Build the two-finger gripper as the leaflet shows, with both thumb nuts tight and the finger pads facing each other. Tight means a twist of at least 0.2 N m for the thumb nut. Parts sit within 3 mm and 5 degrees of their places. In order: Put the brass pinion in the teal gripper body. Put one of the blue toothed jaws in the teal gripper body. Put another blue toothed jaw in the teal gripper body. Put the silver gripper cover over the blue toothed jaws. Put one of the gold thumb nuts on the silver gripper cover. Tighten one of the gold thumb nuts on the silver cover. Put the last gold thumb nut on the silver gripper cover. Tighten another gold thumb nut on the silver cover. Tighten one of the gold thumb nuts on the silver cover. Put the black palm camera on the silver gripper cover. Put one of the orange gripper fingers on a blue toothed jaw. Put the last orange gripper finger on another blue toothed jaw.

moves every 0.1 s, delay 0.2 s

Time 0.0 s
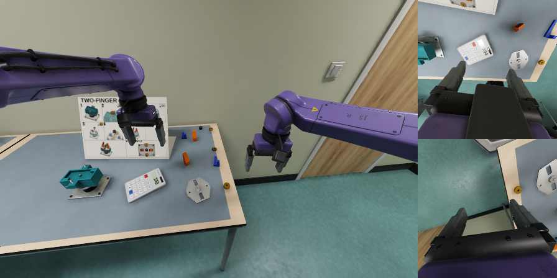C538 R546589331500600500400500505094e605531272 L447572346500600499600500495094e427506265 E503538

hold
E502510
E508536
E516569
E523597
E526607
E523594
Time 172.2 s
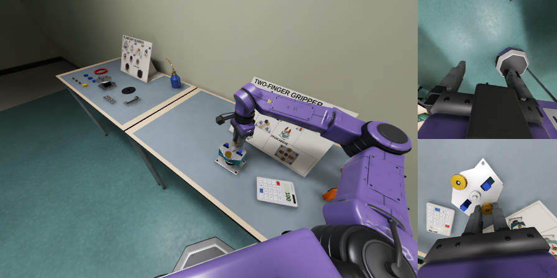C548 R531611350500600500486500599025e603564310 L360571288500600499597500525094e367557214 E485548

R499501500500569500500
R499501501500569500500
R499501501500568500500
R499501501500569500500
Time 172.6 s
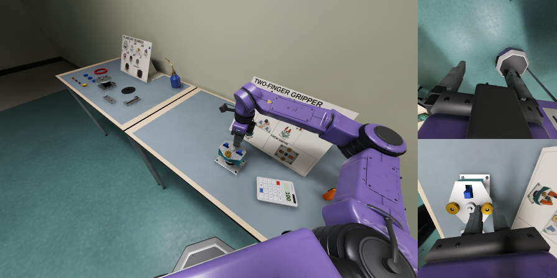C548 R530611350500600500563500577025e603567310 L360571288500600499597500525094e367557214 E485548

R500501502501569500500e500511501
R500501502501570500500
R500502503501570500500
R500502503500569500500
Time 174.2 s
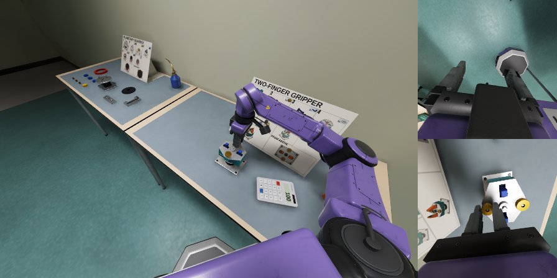C548 R531611352501600500427500432025e600581312 L360572288500600499597500525094e367557214 E485548

hold
hold
R500503502500499500514
R500503502500499500506
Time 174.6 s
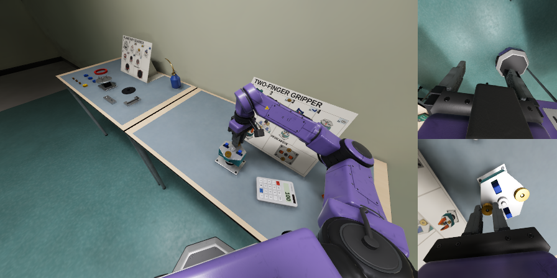C548 R531611352500600500419500442025e600582312 L360572288500600499597500525094e367557215 E485548

hold
hold
R499499499
R500497499
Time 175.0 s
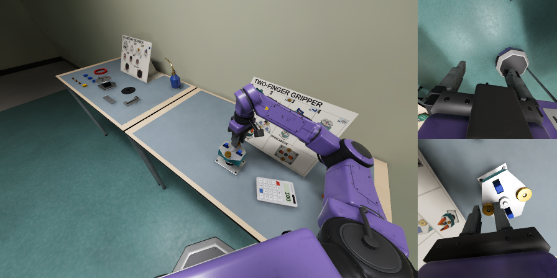C548 R531612352501600499419500441031e600582311 L360572288500600499597500525094e367557214 E485548

R501497499500488500500
R500498499500466500500
R500499500500445500500
R500500500500434500500
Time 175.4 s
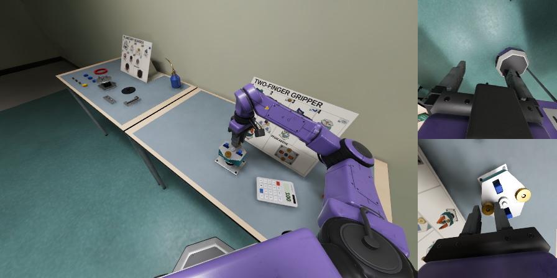C548 R531611352501600500423500436031e600582312 L360572288500600499597500525094e367557214 E485548

R500500501500432500500
R500500500500432500500e503491499
R502500499500431500500
R503501499500431500500
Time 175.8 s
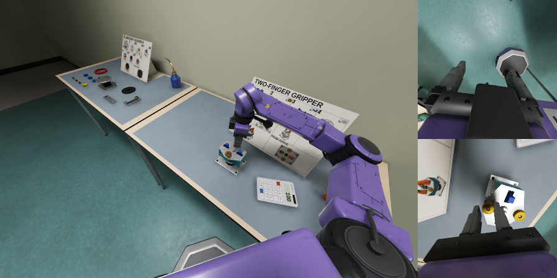C548 R530611352501600500499500400030e602576311 L361572288500600499597500525094e367557214 E485548

R501500500500431500500
R500500500500431500500
R499499500500431500500
R500500500500431500500e501493499
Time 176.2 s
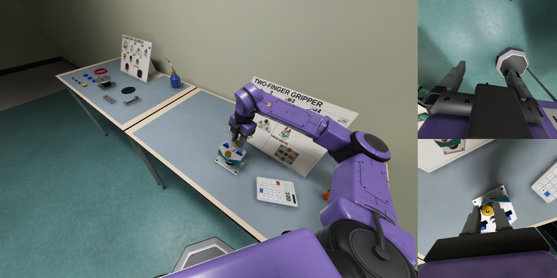C548 R530611351500600500565500424031e602573311 L360571288500600499597500525094e367557214 E485548

R500500500500431500500
R500500500500431500500
R500499500500431500500
R500500499500432501500
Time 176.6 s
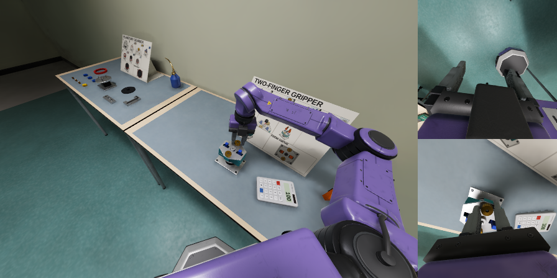C548 R530611351500600500600500497031e603570311 L360571288500600499597500525094e367557214 E485548

R500500499500432500500
R502500496499431500500e501494499
R501499498500431500500
R500500500499431500500
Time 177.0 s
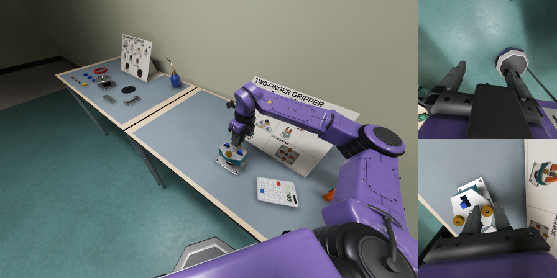C548 R530611350500600500570500571031e603566310 L360571288500600499597500525094e367556214 E485548

R500501501500431500500
R501501500500431500500
R502501499500431500500e501495499
R501500500500431500500
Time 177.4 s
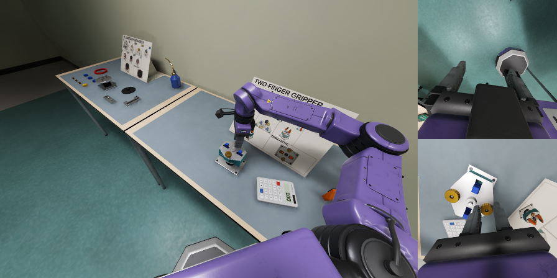C548 R531611350500600500495500600030e603564310 L361572288500600499597500525094e367557214 E485548

R500499501500431500500
R499500501500431500500
R500499500500432500500
R500499500500432500500e500495498
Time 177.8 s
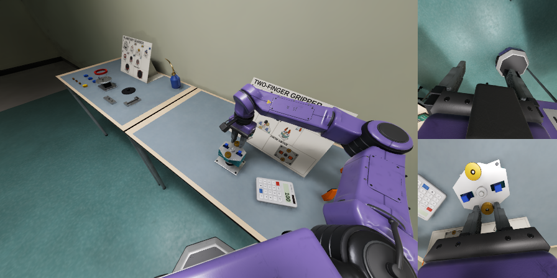C548 R531612351500600500417500556031e603562310 L360572288500600499597500525094e367558214 E485548

R501499500500444500500
R500500500500465500500
hold
hold
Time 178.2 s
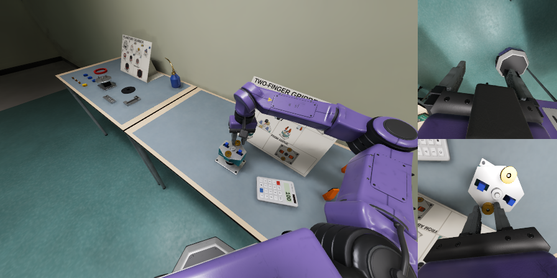C548 R531610351500600500400500494031e603559309 L360571288500600499597500525094e367556214 E485548

hold
hold
R500501500
R500501500500500500469
R500501500
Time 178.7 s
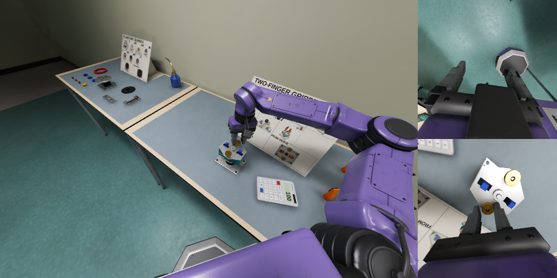C548 R531610351500600500401500488031e603559309 L360571288500600499597500525094e367556214 E485548

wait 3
R501501500
R501502500500504500500
R501502500500523500500
R501502500500544500500
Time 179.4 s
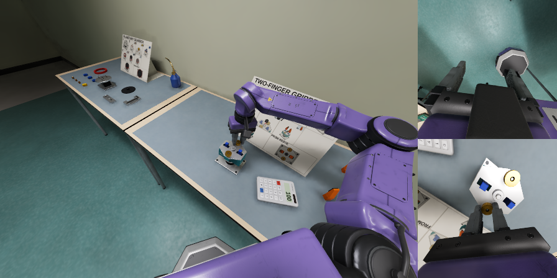C548 R531610351500600500401500488025e603559309 L360571288500600499597500525094e367556214 E485548

R501502500500561500500
R501502500500567500500e500508502
R501502500499568500500
R501502500499568500500
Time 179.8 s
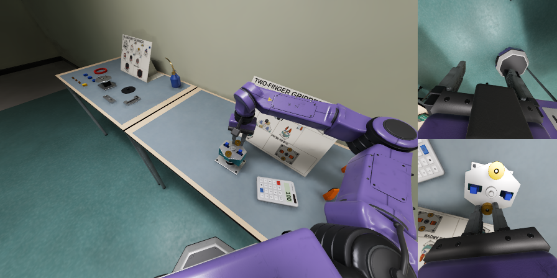C548 R531610351500600500407500537025e603559309 L360571288500600499597500525094e367556214 E485548

R500501500500568500500
R500501500500569500500e500509501
R500501500500569500500
R500501500500568500500
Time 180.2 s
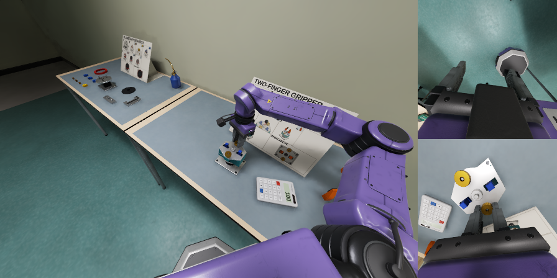C548 R531611351500600500463500593025e603563310 L360572288500600499597500525094e367557214 E485548

R500501501500568500500
R500501501500568500500e500509501
R499501501500568500500
R499501502500568500500
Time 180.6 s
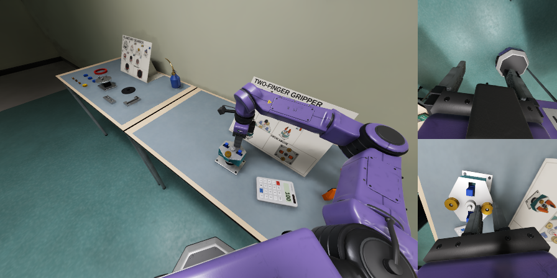C548 R530611350500600500552500586025e603566310 L360571288500600499597500525094e367557214 E485548

R499501502500567500500
R499501502500564500500
R500501503501546500500e499509501
R500503503501527500500
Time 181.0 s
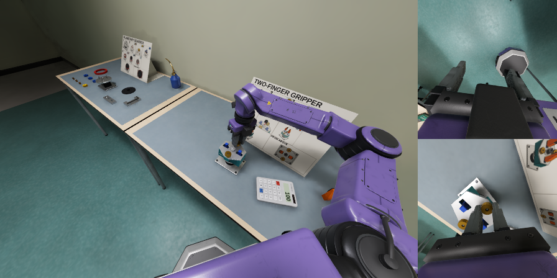C548 R530612350500600500594500533025e603568311 L360572288500600499597500525094e367557215 E485548

hold
hold
hold
R500503503501500500515
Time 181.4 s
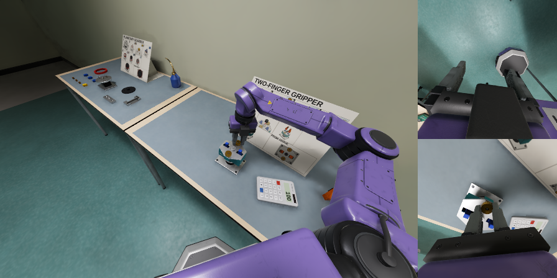C548 R530610350500600500600500502025e603569311 L360571288500600499597500525094e367557215 E485548

R500503503501500500506
hold
R500500501
hold
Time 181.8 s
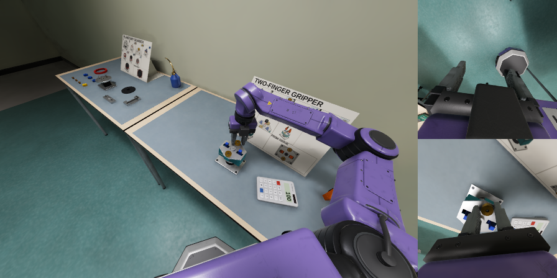C548 R530611351500600500600500502031e603570310 L360571288500600499597500525094e367556214 E485548

R500500500500505500500
R500503500500509500500
R500504500500513500500
R500505499500513500500
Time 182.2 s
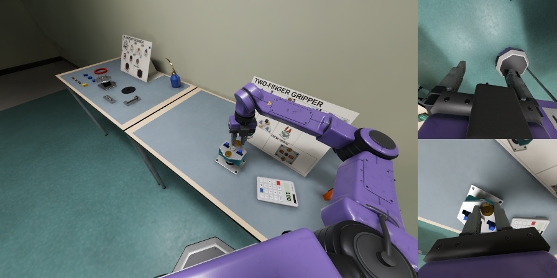C548 R530611351500600500600500497031e603570311 L360571288500600499597500525094e367556214 E485548

R500503499500510500500
hold
hold
hold
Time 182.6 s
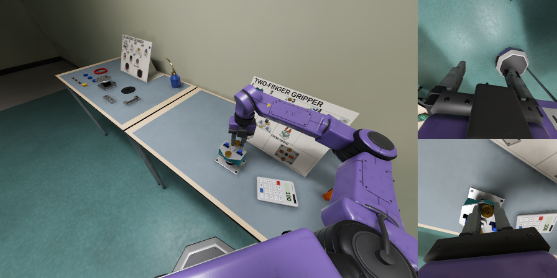C548 R530613351500600500599500484031e603571310 L360571288500600499597500525094e367556214 E485548

R500500500500500500469
hold
hold
hold
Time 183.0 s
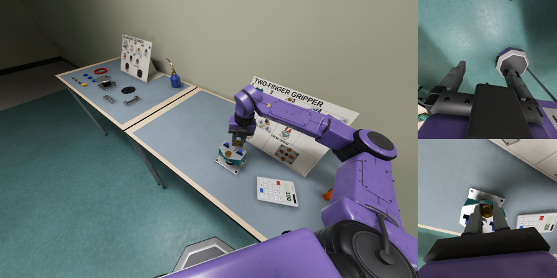C548 R530613351500600500599500484025e603571310 L360571288500600499597500525094e367556214 E485548

R500500500500502500500
R500500500500512500500
R500499500500523500500
R500499500500532500500
R500499500500536500500
R500500500500537500500
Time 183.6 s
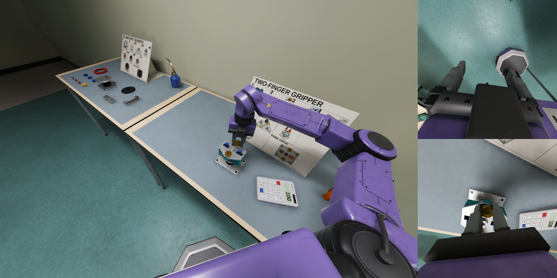C548 R530613351500600501595500469025e603571310 L360571288500600499597500525094e367556214 E485548

R500500500500535500500
R500500500500524500500
hold
hold
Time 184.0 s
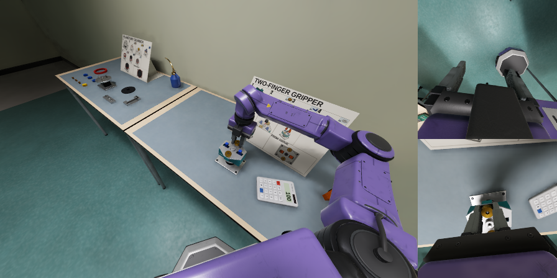C548 R530613351500600501574500432025e603573311 L360571288500600499597500525094e367556214 E485548

hold
R500500500500507500500
R500500500500513500500
R500500500500513500500
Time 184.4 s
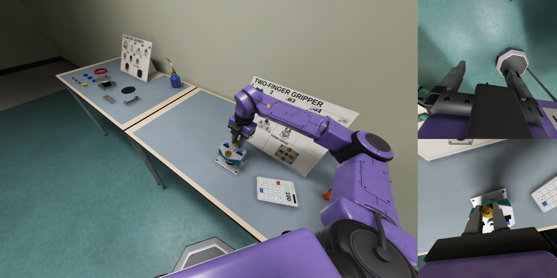C548 R530613351500600501570500428025e603573311 L360571288500600499597500525094e367557214 E485548

hold
hold
hold
R499500500500509500500
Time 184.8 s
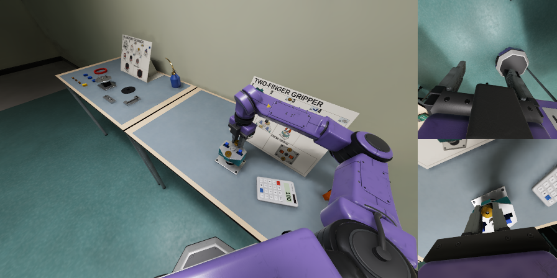C548 R530613351500600501561500421025e603573311 L360571288500600499597500525094e367557214 E485548

R499500500500518500500
R500500500500525500500e498507501
R500500500500525500500
R500500500500518500500
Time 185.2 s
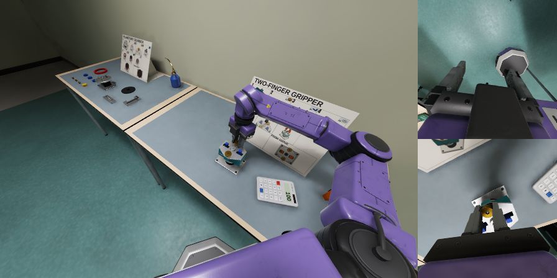C548 R530613351500600501551500414025e602574311 L360571288500600499597500525094e367557214 E485548

R500500500500510500500
hold
hold
hold
